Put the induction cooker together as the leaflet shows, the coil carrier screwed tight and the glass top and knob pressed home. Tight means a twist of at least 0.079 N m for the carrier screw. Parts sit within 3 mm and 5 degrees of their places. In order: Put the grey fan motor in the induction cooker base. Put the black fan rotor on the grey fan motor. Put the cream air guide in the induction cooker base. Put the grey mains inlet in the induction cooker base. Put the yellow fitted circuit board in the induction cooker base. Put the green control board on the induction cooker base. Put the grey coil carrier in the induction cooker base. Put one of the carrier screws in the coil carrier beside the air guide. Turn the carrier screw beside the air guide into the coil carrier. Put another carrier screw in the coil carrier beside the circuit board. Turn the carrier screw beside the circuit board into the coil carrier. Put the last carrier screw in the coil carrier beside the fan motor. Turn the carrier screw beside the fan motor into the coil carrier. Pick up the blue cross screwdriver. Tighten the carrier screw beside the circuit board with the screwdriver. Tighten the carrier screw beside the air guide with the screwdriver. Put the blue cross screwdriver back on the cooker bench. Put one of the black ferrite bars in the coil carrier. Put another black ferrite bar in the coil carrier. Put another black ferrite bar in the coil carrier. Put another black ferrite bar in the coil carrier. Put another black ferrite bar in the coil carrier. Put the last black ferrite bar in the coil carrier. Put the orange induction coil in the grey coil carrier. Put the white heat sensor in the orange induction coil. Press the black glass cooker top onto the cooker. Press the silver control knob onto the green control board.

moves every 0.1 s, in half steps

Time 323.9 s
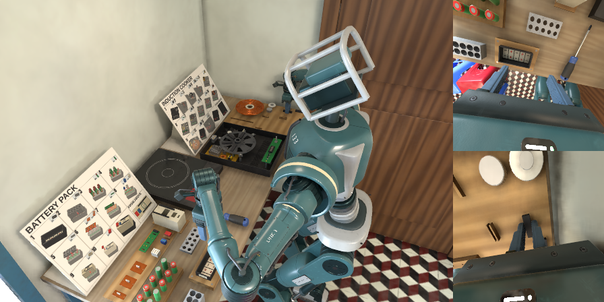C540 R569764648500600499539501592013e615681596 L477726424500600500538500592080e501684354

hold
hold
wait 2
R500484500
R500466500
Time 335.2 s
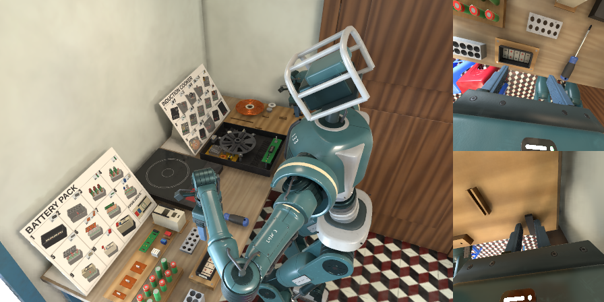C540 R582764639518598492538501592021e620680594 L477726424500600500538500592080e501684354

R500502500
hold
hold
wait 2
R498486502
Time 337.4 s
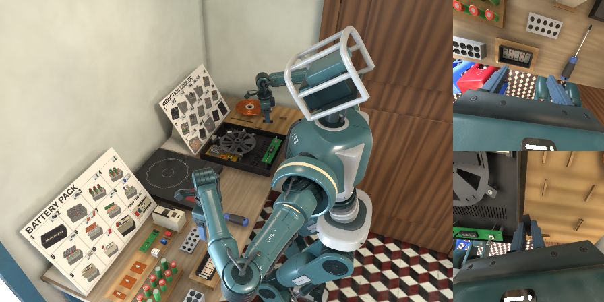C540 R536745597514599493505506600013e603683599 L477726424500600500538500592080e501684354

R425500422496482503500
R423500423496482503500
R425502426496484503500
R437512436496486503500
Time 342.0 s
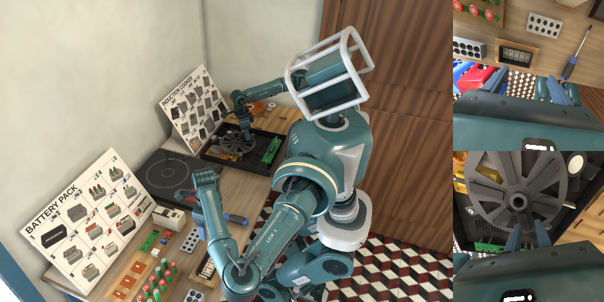C540 R512748576518598503486500599032e574689598 L477726424500600500538500592080e501684354

R505478580499502504540
R508494600499500506536e536484508
R512502608499500508500
R514500609499500508500
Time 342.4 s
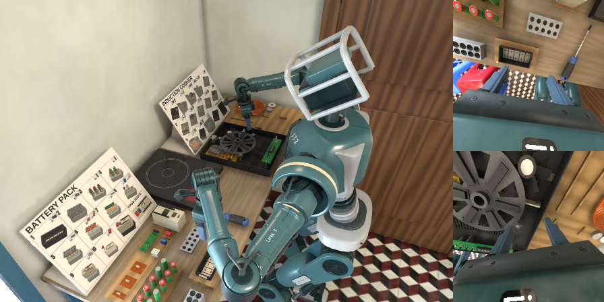C540 R514745596513599501487500599068e582685599 L477726424500600500538500592080e501684354

R514502609499500508500
R512500610499500508500
R510500610499500508500
R510500608499500508500
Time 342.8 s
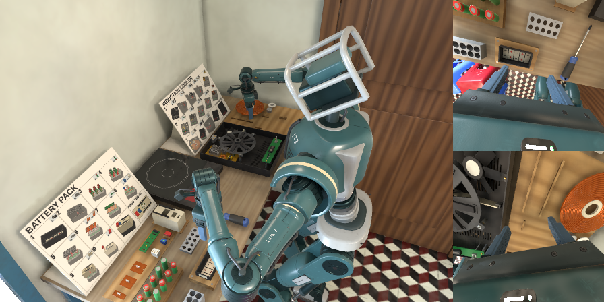C540 R517745620507600500487501599077e585685600 L477726424500600500538500592080e501684354

R512500608499500508500
R511502604501500508500
R508518586501500508500
R504532564
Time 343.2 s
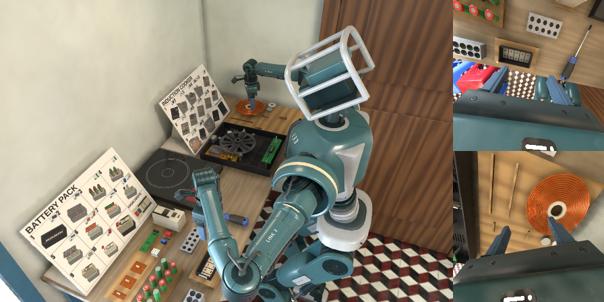C540 R519747642501600499487502599077e580686599 L477726424500600500538500592080e501684354

R501536536
R498532513502500502500
R498520502
hold
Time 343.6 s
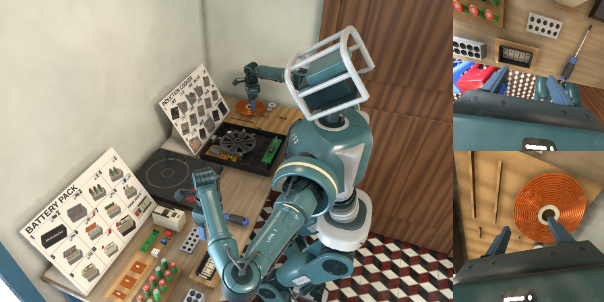C540 R519754647500600499487501599077e576689598 L477726424500600500538500592080e501684354

hold
hold
hold
hold
hold
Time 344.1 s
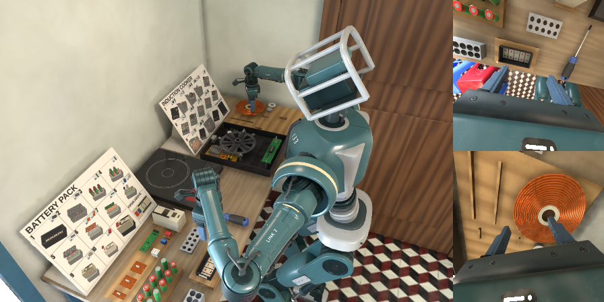C540 R519754646500600499487501599077e576689598 L477726424500600500538500592080e501684354

R500516500
R500532500
R500536500
R500528500
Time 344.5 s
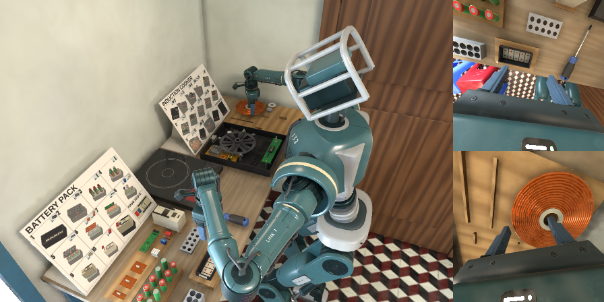C540 R519760646500600499487501599077e574691597 L477726424500600500538500592080e501684354

R500516500
hold
hold
R500500500500500500460
R500500500500500500460
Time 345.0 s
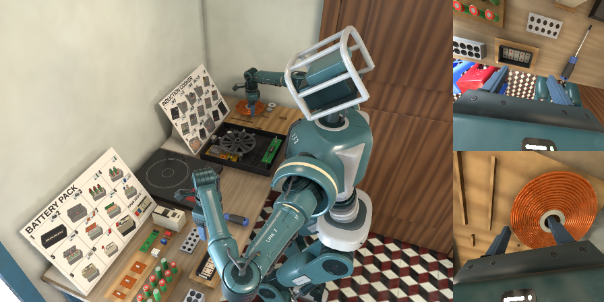C540 R519761646500600499487501599076e574692597 L477726424500600500538500592080e501684354

R500500500500500500460
R500500500500500500460
R500500500500500500490
R500500500500500500490
R500500500500500500490
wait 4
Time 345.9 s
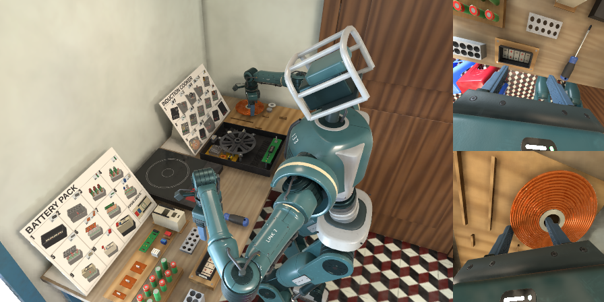C540 R519761646500600499487501599067e574692597 L477726424500600500538500592080e501684354

R500484500
R500464500
R500444498
R499432492
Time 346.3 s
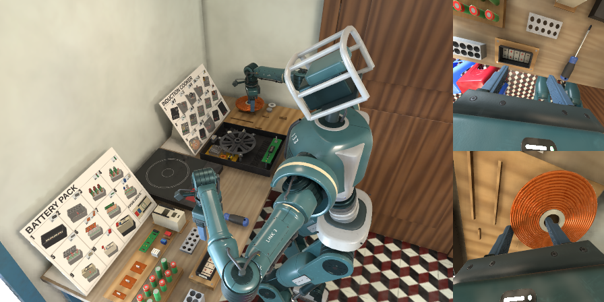C540 R519753646500600499487501599067e576689598 L477726424500600500538500592080e501684354

R493438473
R491454449
R486476423
R480492404
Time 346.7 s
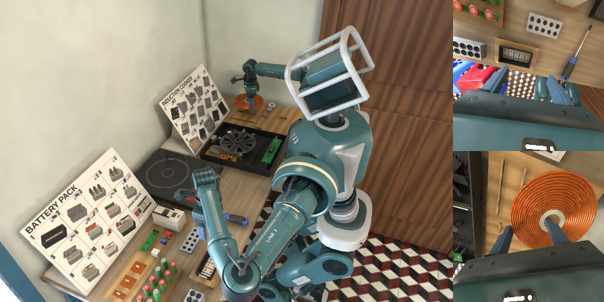C540 R517744633500600500487500599067e583686599 L477726424500600500538500592080e501684354

R479500396e523490504
R478500394e514496501
R478498392e506498501
R478500392
